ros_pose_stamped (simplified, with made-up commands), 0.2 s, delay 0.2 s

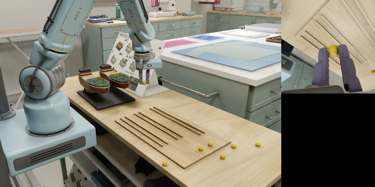R 434 -46 917, 0 -1 -100, 87 -50 0, 15. Base. Camera -160 -842 1258, 55 75 -37, 80 -59 -1
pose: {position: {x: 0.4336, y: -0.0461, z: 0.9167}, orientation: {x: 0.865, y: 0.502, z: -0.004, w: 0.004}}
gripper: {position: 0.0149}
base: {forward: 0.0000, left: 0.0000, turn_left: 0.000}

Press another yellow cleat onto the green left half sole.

pose: {position: {x: 0.3930, y: 0.0461, z: 0.9270}, orientation: {x: 0.864, y: 0.503, z: -0.004, w: 0.002}}
gripper: {position: 0.0000}
base: {forward: 0.0000, left: 0.0001, turn_left: 0.000}
